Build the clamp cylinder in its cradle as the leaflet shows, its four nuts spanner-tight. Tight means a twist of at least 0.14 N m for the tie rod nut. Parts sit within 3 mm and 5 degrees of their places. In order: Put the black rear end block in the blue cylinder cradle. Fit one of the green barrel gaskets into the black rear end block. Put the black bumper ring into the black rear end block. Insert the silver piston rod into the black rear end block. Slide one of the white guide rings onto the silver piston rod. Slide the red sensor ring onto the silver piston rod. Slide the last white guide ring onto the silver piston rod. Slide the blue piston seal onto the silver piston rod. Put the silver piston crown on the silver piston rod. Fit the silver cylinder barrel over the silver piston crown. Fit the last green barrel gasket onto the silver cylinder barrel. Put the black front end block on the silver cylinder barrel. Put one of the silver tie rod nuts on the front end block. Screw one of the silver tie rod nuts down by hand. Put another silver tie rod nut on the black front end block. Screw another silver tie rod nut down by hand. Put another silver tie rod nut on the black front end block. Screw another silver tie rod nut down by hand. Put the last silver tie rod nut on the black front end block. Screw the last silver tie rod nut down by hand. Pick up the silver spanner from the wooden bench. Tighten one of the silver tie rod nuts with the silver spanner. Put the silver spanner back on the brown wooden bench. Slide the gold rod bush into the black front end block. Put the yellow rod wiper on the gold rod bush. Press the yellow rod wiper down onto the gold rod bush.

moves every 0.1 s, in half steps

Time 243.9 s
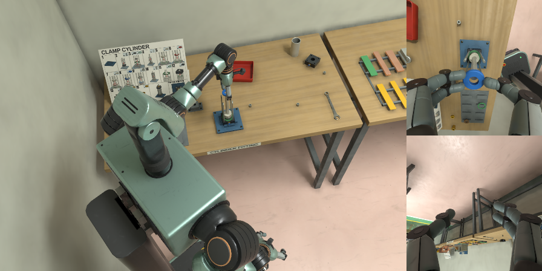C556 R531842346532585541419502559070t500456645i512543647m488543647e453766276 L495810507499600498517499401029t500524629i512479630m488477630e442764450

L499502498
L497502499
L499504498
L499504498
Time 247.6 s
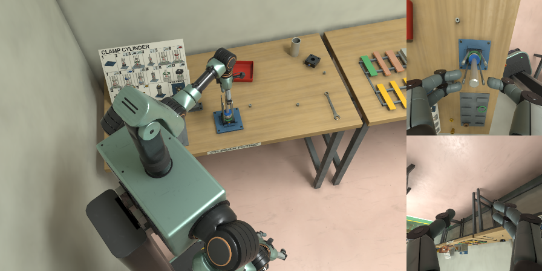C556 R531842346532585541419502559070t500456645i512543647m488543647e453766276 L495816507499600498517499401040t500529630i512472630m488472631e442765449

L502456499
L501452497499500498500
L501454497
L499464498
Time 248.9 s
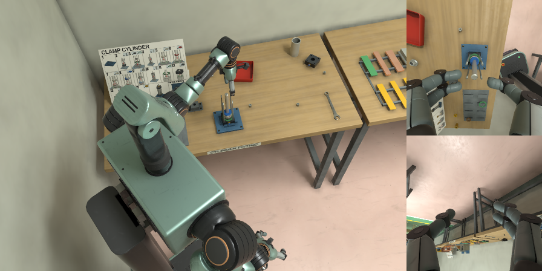C556 R531842347534585540422502562070t500456645i512543647m488543647e451767282 L501802509500600499513499401040t500529630i512472630m488472631e446763458

B538538452
B541541447
B541541447
B535536454
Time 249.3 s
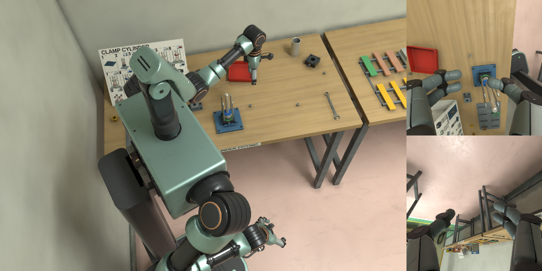C556 R534842360539586534432503573070t500456645i512543647m488543647e445767304 L528805525499600498498498400040t500529630i512472630m488472631e466763479

B528529462
B517518476
hold
L494492489
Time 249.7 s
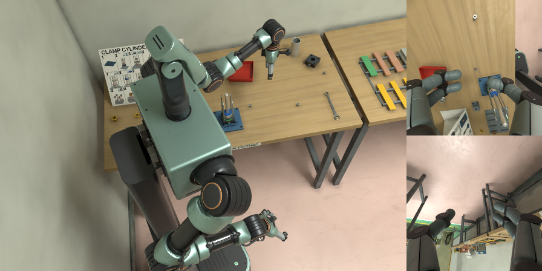C556 R536842365542586531438502578070t500456645i512543647m488543647e443766316 L544804529499600498490498400040t500529630i512472630m488472631e477764489

hold
hold
hold
hold
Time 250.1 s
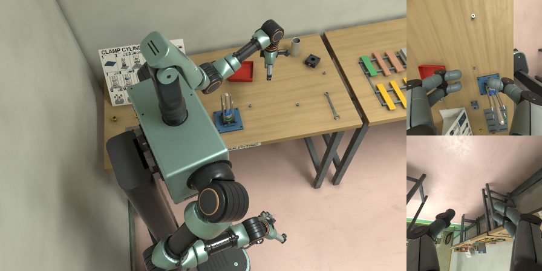C556 R536842363542585531437502578070t500456645i512543647m488543647e443766316 L543803527499600498491498400040t500529630i512472630m488472631e477763489

hold
hold
hold
hold
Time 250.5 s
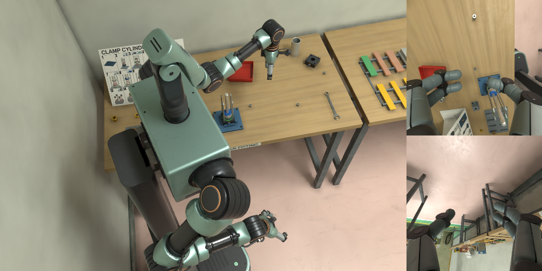C556 R536842364542585531437502578070t500456645i512543647m488543647e443766316 L543804528499600498491498400040t500529630i512472630m488472631e477763489

hold
L494500506
L486500513500498500500
L473502520
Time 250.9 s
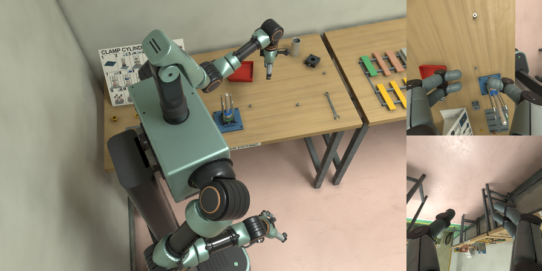C556 R536842364542585531437502578070t500456645i512543647m488543647e443766316 L542804529499600498491498400040t500529630i512472630m488472631e476763490

L464506525500496500500
L453506535500494500500
L445506543500494500500
L439508549500494500500
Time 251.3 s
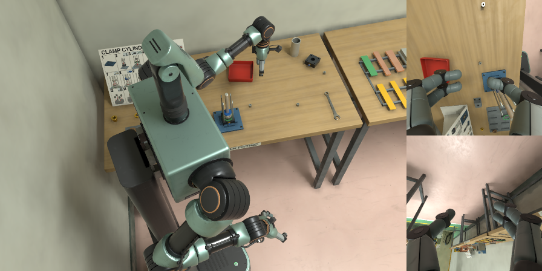C556 R536842364542585531437502578070t500456645i512543647m488543647e443766316 L533806537499600498495498400040t500529630i512472630m488472631e468763495

L437512552500494500500
L435512550500494500500
L432510549502494499500
L434508546502494499500
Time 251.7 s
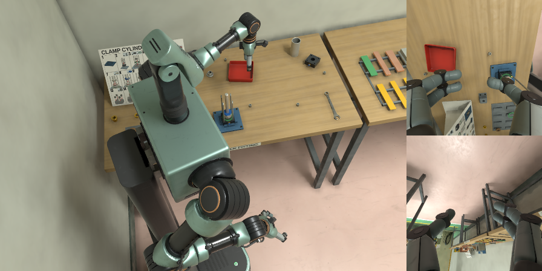C556 R536842364542585531437502578070t500456645i512543647m488543647e443766316 L520808548499600498499498400040t500529630i512472630m488472631e457761502

L434508546500492500500
L434506546500492500500
L435506544500494500500
L431508545500494500500
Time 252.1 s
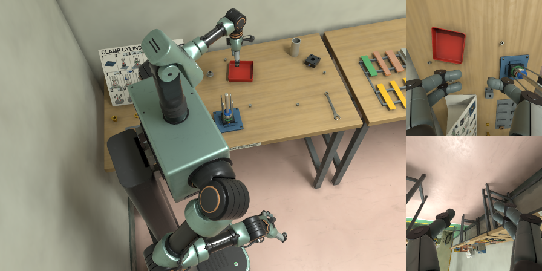C556 R536842364542585531437502578070t500456645i512543647m488543647e443767316 L506811558499600498504498400040t500529630i512472630m488472631e447756507

L432508547500494500500
L432508549502492499500
L433508551502492499500
L436510548500494500500
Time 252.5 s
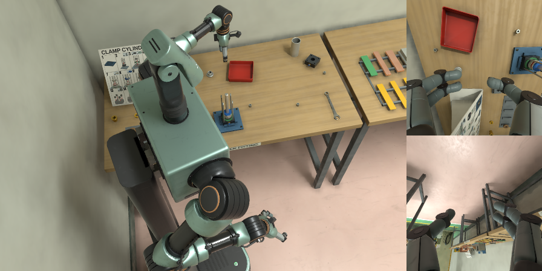C556 R536842364542585531437502578070t500456645i512543647m488543647e443767316 L492813569500600498510498400040t500529630i512472630m488472631e439751511

L436510546501494502500
L441508544503494501500
L447504542502494499500
L455502535500494500500
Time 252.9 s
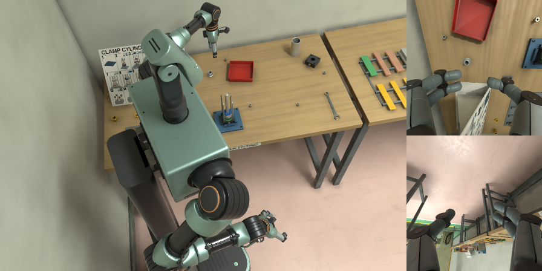C556 R536842364542585531437502578070t500456645i512543647m488543647e443767316 L480815579499600498514498401040t500529630i512472630m488472631e438747514

L462502526
L471504519
L477504512502498499500
hold
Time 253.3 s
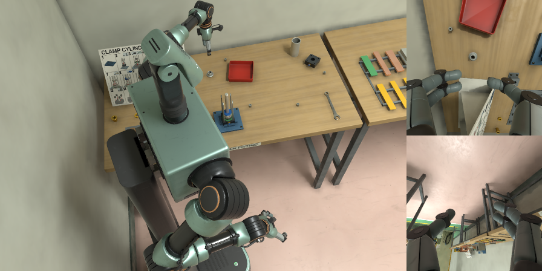C556 R536842364542585531437502578070t500456645i512543647m488543647e443767316 L474817585499600498516498401040t500529630i512472630m488472631e439745515

L496498499
hold
L499498496
hold
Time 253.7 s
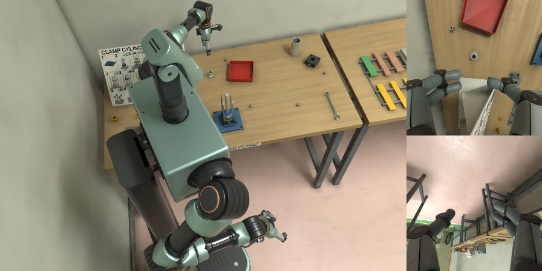C556 R536842364542585531437502578070t500456645i512543647m488543647e443767316 L473817585499600499516499401040t500529630i512472630m488472631e439745515

hold
R499500498
R499506498e499506503 L499502498e504506501
R499516498e499518503 L499514498e504518501
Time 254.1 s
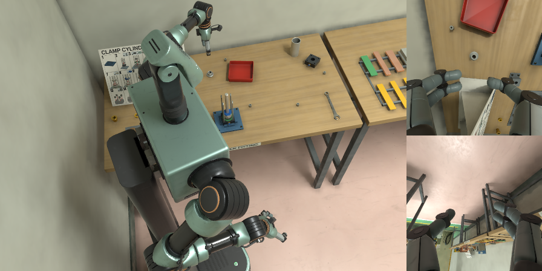C556 R536842364542585531437502578070t500456645i512543647m488543647e443767316 L473817585499600499516499401040t500529630i512472630m488472631e439745515

R499530498e498532501 L501528496e502532499
R499542498e500540500 L501540496e502542499
R499552498e503546501 L499550498e508546499
R499550496e503544501 L499548498e508544499
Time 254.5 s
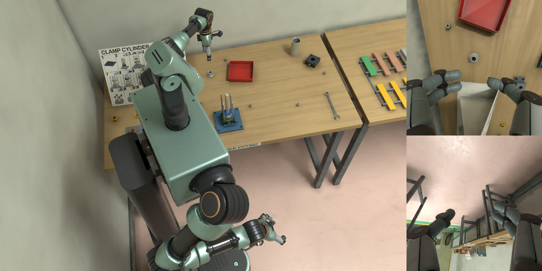C556 R536852364542585531437502578070t500456645i512543647m488543647e443775316 L473827585499600498516498401040t500529630i512472630m488472631e440753515

R499544496e500542500 L499542498e504542499
R499540496e500542500 L497540497e500542500
R499540498e501542502 L499540496e502542499
R499538498e501540502 L499536496e500540500
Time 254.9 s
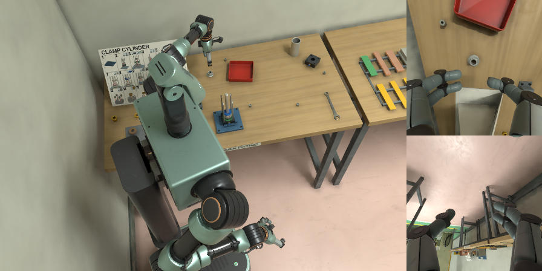C556 R536861364542585531437502578070t500456645i512543647m488543647e444784316 L473837585499600498516499401040t500529630i512472630m488472631e440762515

R499536498e498540501 L499532498e500538500
R499538498e498542501 L497534499e500540500
R499540498e498542501 L499538498e500542500
R499542498e500544500 L499542496e502544499
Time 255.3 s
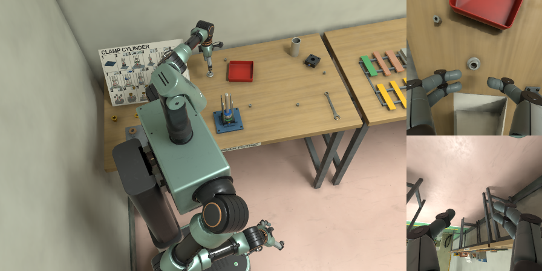C556 R536870364542585531437502578070t500456645i512543647m488543647e444792316 L473845585499600499516499401040t500529630i512472630m488472631e440771515

R499542498e500542500 L499540496e502544499
R499538498e500540500 L499536498e500540500
R499538498e500540500 L499536498e502540499
R499536496e498540501 L499534498e500540500
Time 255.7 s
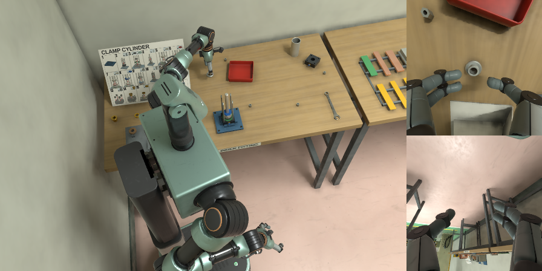C556 R536878364542585531437502578070t500456645i512543647m488543647e444801316 L473854585499600499516499401040t500529630i512472630m488472631e440779515

R499530496e496540499 L499528496e494540502
R499516498e497526499 L499514496e494526502
hold
L499496498
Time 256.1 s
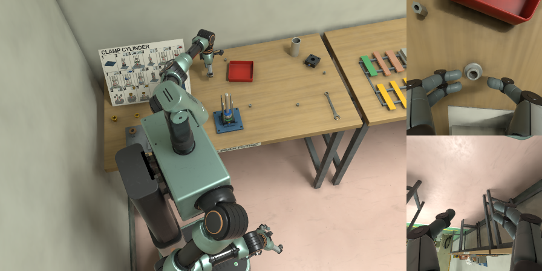C556 R536881364542585531437502578070t500456645i512543647m488543647e443807316 L473857585499600499516499401040t500529630i512472630m488472631e439785515

hold
hold
hold
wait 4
L501500497
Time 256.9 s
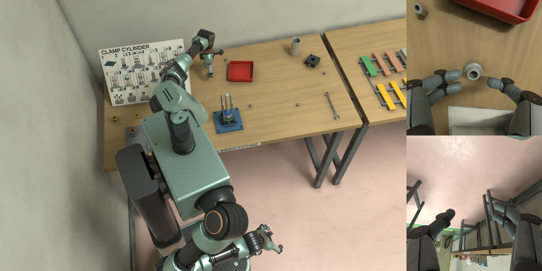C556 R536882364542585531437502578070t500456645i512543647m488543647e443806316 L473857585499600499516499401040t500529630i512472630m488472631e439785515

L501504497
L499508498
L499510498
L499514498
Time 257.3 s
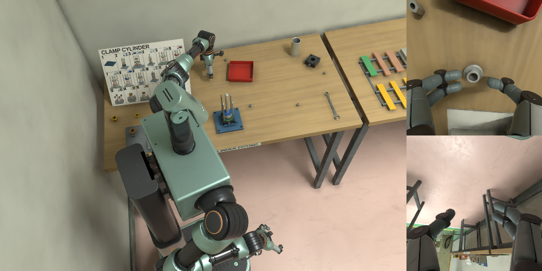C556 R536882364542585531437502578070t500456645i512543647m488543647e443806316 L473859585500600498516499401040t500529630i512472630m488472631e441785515

L497516499
L497514499
L499510498
L499510498
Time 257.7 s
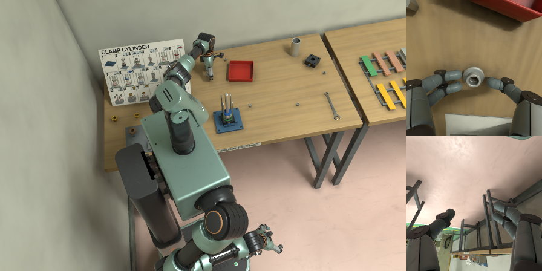C556 R536882364542585531437502578070t500456645i512543647m488543647e443806316 L473862585499600498516499401040t500529630i512472630m488472631e443786515

L499508498
L499506498
L499502498
hold
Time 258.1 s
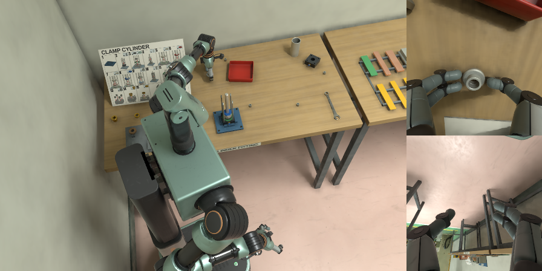C556 R536882364542585531437502578070t500456645i512543647m488543647e443806316 L473864585499600499516499401040t500529630i512472630m488472631e445786514

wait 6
Lt500491500i500508500m500509500
Lt500498500i500501500m500501500
Lt500497499i500502500m500502499
Lt500498500i500505500m500505500
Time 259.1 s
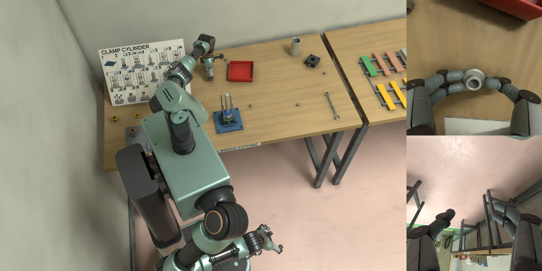C556 R536882364542585531437502578070t500456645i512543647m488543647e443806316 L473864585499600499516499401033t500525629i512475630m488475631e445786514

Li500505500m500505500
Lt500497500i500505500m500505500
Lt500500499i500501499m500501499
Lt500498498i500502498m500502498
Lt500496498i500503498m500503498
hold
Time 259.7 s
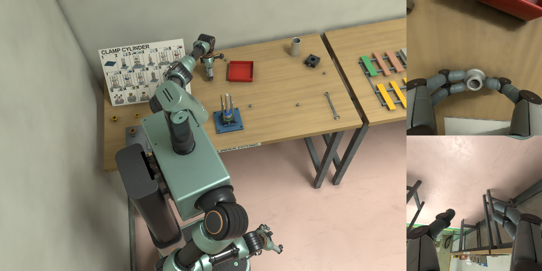C556 R536882364542585531437502578070t500456645i512543647m488543647e443806316 L473864585499600499516499401030t500525629i512478630m488478631e445786514

Lt500495498i500504499m500504499
hold
hold
hold
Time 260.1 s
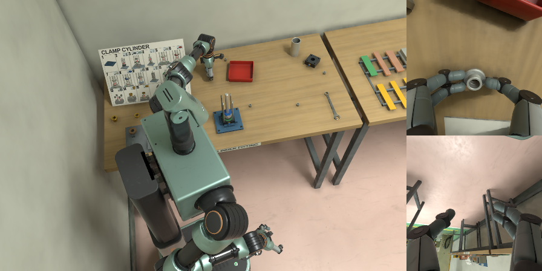C556 R536882364542585531437502578070t500456645i512543647m488543647e443806316 L473864585499600499516499401030t500525630i512478631m488478631e445786514

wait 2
R499496498 L499494498
R499488498e500490500 L499486498e503488501
R499474498e500476500 L499472498e504474501
R499462498e500462500 L499460496e502462499
